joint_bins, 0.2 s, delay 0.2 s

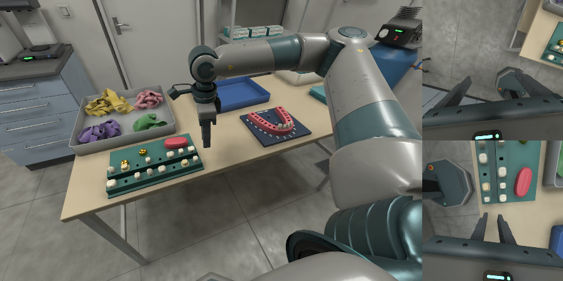R joints 105 47 -99 120 -81 87 1, 515 -220 108, 0 -1 -100, 95 -32 1, 29. L joints 116 72 -84 117 112 -113 69, 441 422 264, 0 0 -100, 33 -94 0, 128. Torso joints 631. Base. Head -28 44. Camera 127 -38 520, 64 -33 -69, -46 -89 0

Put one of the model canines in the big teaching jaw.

126 105 131 119 128 127 132 57 128 128 128 128 128 128 128 255 128 128 128 128 128 128
